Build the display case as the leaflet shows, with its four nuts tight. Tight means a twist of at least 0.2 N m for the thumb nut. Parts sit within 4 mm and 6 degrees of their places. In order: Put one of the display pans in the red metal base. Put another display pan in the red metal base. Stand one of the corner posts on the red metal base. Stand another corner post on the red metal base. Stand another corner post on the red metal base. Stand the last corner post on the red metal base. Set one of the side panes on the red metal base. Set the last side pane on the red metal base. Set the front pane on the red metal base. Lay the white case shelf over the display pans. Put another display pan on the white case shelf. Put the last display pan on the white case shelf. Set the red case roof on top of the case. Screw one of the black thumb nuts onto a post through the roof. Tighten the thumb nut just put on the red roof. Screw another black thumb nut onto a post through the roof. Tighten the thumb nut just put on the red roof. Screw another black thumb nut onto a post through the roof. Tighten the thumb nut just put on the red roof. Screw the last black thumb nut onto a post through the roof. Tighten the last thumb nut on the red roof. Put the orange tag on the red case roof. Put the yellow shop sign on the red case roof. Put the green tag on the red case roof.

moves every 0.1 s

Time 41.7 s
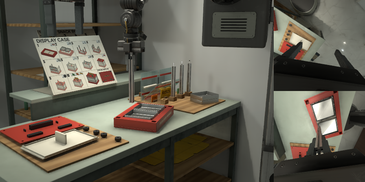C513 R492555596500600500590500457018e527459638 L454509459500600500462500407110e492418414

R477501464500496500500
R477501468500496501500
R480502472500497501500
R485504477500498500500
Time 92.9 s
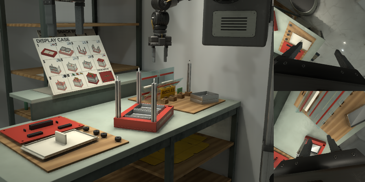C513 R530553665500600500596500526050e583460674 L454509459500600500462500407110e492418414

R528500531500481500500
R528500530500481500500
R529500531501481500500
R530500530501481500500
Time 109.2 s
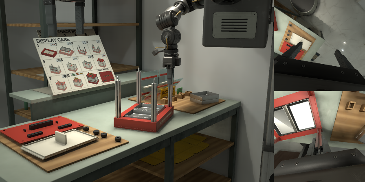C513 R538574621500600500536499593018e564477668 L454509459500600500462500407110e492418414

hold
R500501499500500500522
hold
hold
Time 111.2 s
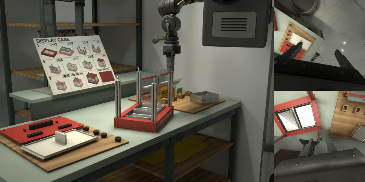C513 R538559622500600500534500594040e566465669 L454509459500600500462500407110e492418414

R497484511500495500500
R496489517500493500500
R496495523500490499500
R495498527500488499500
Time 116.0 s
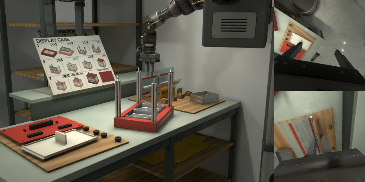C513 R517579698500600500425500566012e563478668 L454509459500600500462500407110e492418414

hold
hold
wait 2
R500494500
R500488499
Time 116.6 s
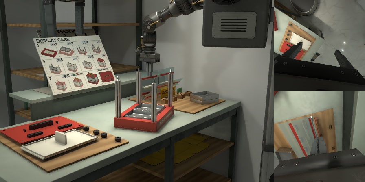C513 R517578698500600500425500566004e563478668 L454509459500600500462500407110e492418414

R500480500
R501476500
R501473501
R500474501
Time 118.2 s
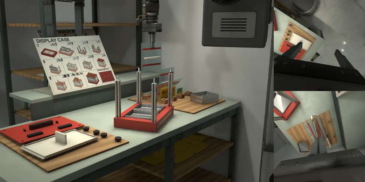C513 R519537690500600500437500577004e576452671 L454509459500600500462500407110e492418414

R505468473500516500500e511476496
R504471473499516500500e509477495
R503476473499516500500e507479496
R504481472500515500500e506480495
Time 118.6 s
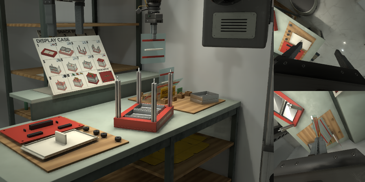C513 R521524679500600500457500590004e580443669 L454509459500600500462500407110e492418414

R504486471500515500500e505486496
R503489470500515500500e503490497
R500491469499515500500e500490496
R499495467499515500500e497488494
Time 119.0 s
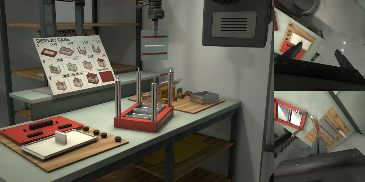C513 R522519667500600501477499597004e582438668 L454509459500600500462500407110e492418414

R499498468499514500500
R499498468500514500500
R499500469500514500500
R499501469500514500500
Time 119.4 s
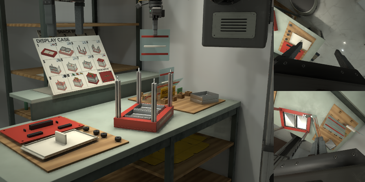C513 R522519654500600501496499600004e580435666 L454509459500600500462500407110e492418414

R499502469499514500500
R499501470499514500500
R499500469500514500500
R499500470500513500500e487493493
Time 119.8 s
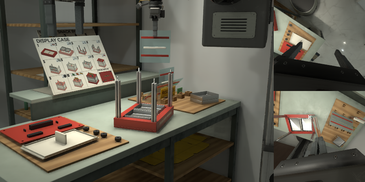C513 R521519642500600500515500599004e576435665 L454509459500600500462500407110e492418414

R499500471500513499500
R499499474499512500500
R499500479499509500500
R500501484500507500500
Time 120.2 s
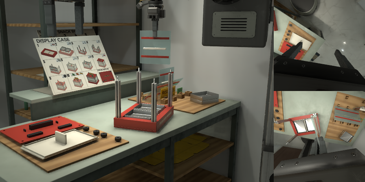C513 R521520632500600500531500595004e571433662 L454509459500600500462500407110e492418414

R499504489500505500500
R499506493500503500500
R499508497
R499507499500501500500
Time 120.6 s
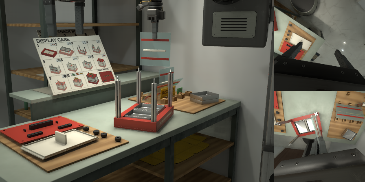C513 R520521629500600500535500594004e568434661 L454509459500600500462500407110e492418414

R500504500
hold
hold
hold
R501500500
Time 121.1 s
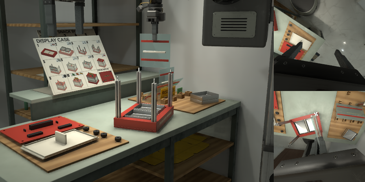C513 R520523629500600500536500593004e568434662 L454509459500600500462500407110e492418414

R501501500
R501502500
R500502499
R500502499
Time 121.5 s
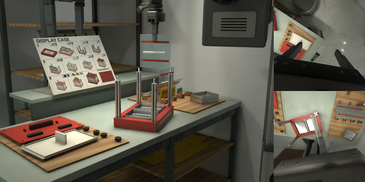C513 R520524629500600500536500593004e568435662 L454509459500600500462500407110e492418414

R500503500
R500504500
R500504500
R500504499
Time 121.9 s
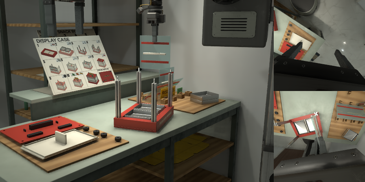C513 R520525629500600500536500593004e567436662 L454509459500600500462500407110e492418414

R501504500
R501504500
R501503501
R500503501
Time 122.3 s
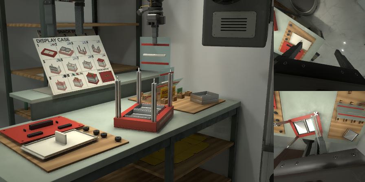C513 R520527629500600500536500593004e567437662 L454509459500600500462500407110e492418414

R500504500
hold
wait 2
R500500500
hold
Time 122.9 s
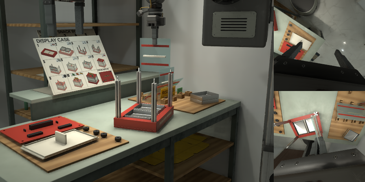C513 R520528629500600500536500593004e566438662 L454509459500600500462500407110e492418414

hold
R500500500
R500501500
hold
R499501499
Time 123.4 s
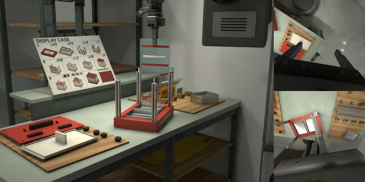C513 R520529629500600500536500593004e566438662 L454509459500600500462500407110e492418414

hold
hold
R500500500
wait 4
R501500500
hold
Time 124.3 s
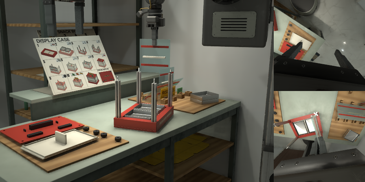C513 R520529629500600500536500593004e566438662 L454509459500600500462500407110e492418414

R501501500
R501502500
R500502500
R500502500
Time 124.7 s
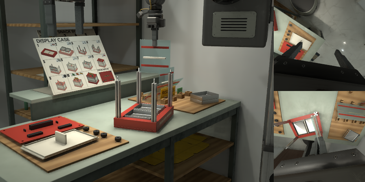C513 R520530629500600500536500593004e566439663 L454509459500600500462500407110e492418414

R499503500
R500503500
R500503500
hold
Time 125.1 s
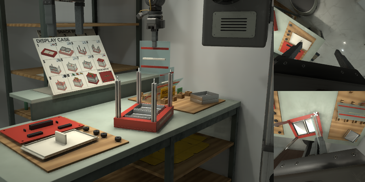C513 R520531629500600500536500593004e565440663 L454509459500600500462500407110e492418414

R501501500
hold
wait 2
R500505500
R500511500
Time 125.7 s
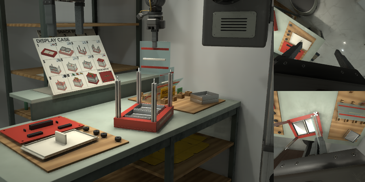C513 R520532629500600500536500593004e565440663 L454509459500600500462500407110e492418414

R500515500e496506500
R500515501
R501515501
R501516499
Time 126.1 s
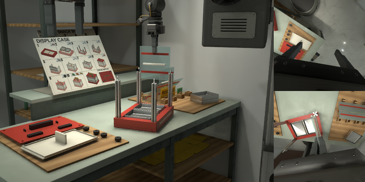C513 R520538629500600500536500593004e564443663 L454509459500600500462500407110e492418414

R502517499
R502517500
R502517500
R501517500
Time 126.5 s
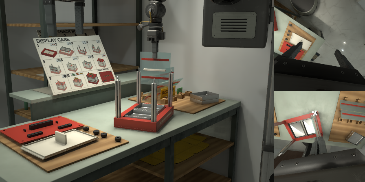C513 R521545629500600500536500593004e562448664 L454509459500600500462500407110e492418414

R500517500
R499516500
R499517500
R498517500
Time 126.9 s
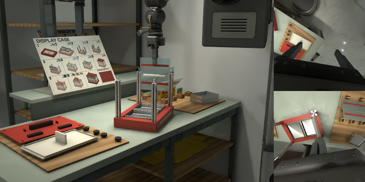C513 R520552629500600500536500593004e560453664 L454509459500600500462500407110e492418414

R499518500
R500517500e498519503
R501517500
R501517500
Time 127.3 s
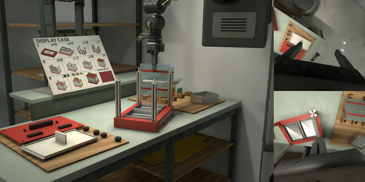C513 R520559629500600500536500593004e558460665 L454509459500600500462500407110e492418414

R501516500
R501516500
R500514500
R500513500
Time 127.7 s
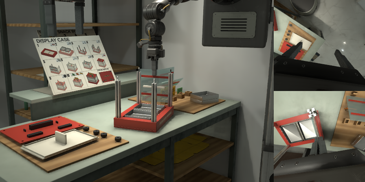C513 R520566629500600500536500593004e557464665 L454509459500600500462500407110e492418414

R500509500
R500506500
R500503499
R500503499
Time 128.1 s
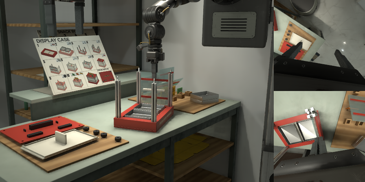C513 R520569629500600500536500593004e556467665 L454509459500600500462500407110e492418414

R500503499
R500503500
hold
hold
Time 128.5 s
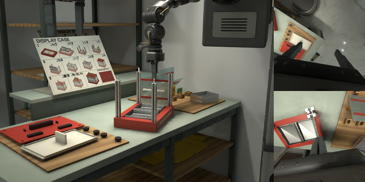C513 R520569628500600500536500593004e556467664 L454509459500600500462500407110e492418414

hold
R500501500
R501501500500500500526
hold
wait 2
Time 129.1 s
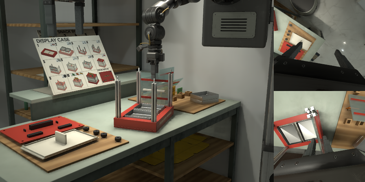C513 R520570628500600500536500593030e556467664 L454509459500600500462500407110e492418414

R500499500
hold
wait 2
R500494500500500500504
R500488501500500500503
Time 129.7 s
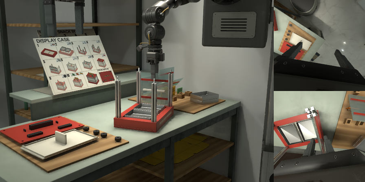C513 R520569628500600500536500593031e556467665 L454509459500600500462500407110e492418414

R499481501
R499476501
R500473502500501500500
R501474505500502500500e509480502
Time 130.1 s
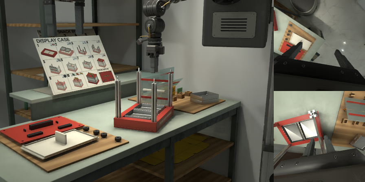C513 R520560629500600500536500593033e558461665 L454509459500600500462500407110e492418414

R502479509500504500500
R503484512501506500505
R504490516502509500500
R505495520502511500500
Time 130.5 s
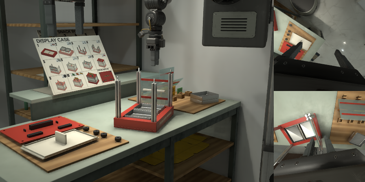C513 R521553633500600502544499590036e563456667 L454509459500600500462500407110e492418414

R506499525502514500500
R507500529502516501497
R508501533503518501500
R510501535503518501500
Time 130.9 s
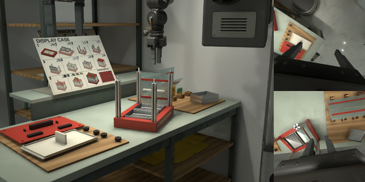C513 R523553644499600504561497579035e570457670 L454509459500600500462500407110e492418414

R510502536503519500500
R508502535503518501500e516501505
R508502535503519501500
R508501534504518501500
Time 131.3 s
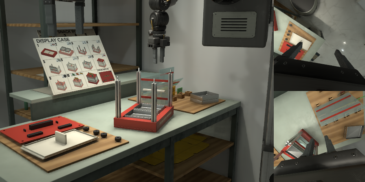C513 R527554658500600508579495561035e577458672 L454509459500600500462500407110e492418414

R509500535504518500500
R509500535503518500500
R509501534503519501500
R509502534503519501500
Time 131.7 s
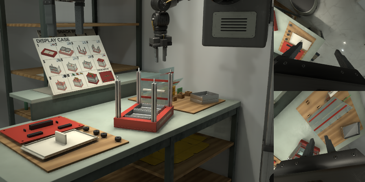C513 R531554672502599512592493538035e583460674 L454509459500600500462500407110e492418414

R508502534504518501500
R508501534503518501500
R508501534503518501500e504500501
R508502533503518500500
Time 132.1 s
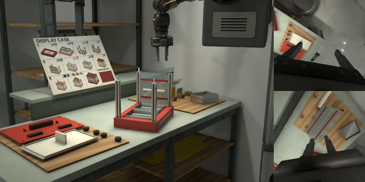C513 R534555686504599515599494513035e586461675 L454509459500600500462500407110e492418414

R505501522503511500500
hold
hold
R500499499500500500500
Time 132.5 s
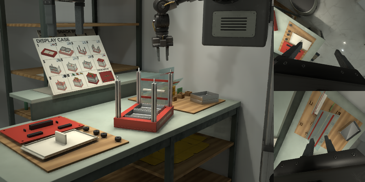C513 R535555691506598517600493504035e585461675 L454509459500600500462500407110e492418414

hold
hold
R503501514501507500500
R506501528502514501500
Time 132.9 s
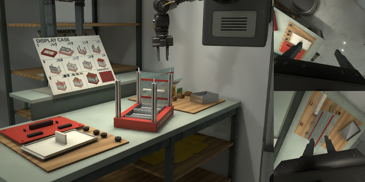C513 R535555693506598517600493501035e585461675 L454509459500600500462500407110e492418414

R508500534503519501500
R509500534503519501500
R509500533503519501500
R510501534503518501500
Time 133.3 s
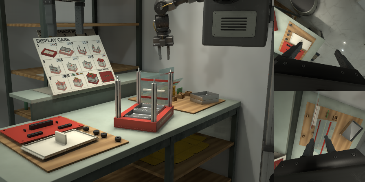C513 R539555706510598518597495475035e584463675 L454509459500600500462500407110e492418414

R508501533504518500500
R508502533504518500500
R507502531503517500500
R507504528503515501500
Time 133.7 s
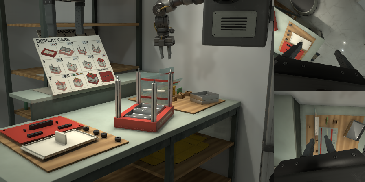C513 R542556719514597519588497452035e579466674 L454509459500600500462500407110e492418414

R506505524503513501500
R505507521502511501500
R504511518502509500500
R503516515502508500500
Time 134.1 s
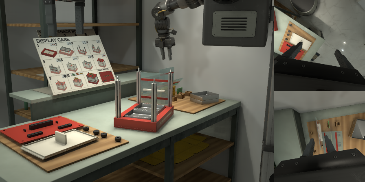C513 R544559728516597519579499439035e571471672 L454509459500600500462500407110e492418414

R502520511502506500500
R501521507501503500500
R500520502
R500518500
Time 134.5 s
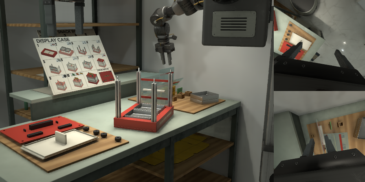C513 R545567731517597519575500434035e565479669 L454509459500600500462500407110e492418414

R500517499
R500517499
R500517499
R500516499
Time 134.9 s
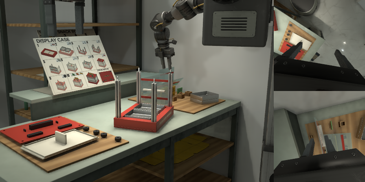C513 R545574730517597519575500434035e564485668 L454509459500600500462500407110e492418414

R500513500
R500509500
R500505501
hold
